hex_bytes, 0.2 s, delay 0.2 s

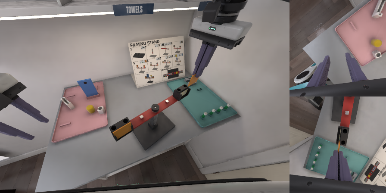R 205 217 319, 6 100 4, -57 0 82, 2. L -351 297 133, 0 100 0, 14 0 99, 45. Base. Head -3 48. Camera 1354, 0 74 67, 100 0 0

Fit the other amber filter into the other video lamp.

8D47F5873800800800FA0800800800800800800A50800800800800800
